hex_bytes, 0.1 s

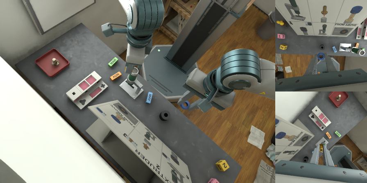R 70 552 309, -1 100 0, 7 0 100, 15. L 273 540 177, 0 100 0, -85 0 52, 30. Camera 1543, 17 92 36, 98 -18 0

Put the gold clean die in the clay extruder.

7BD8368158037F77E9EDC800800800800800800CE2
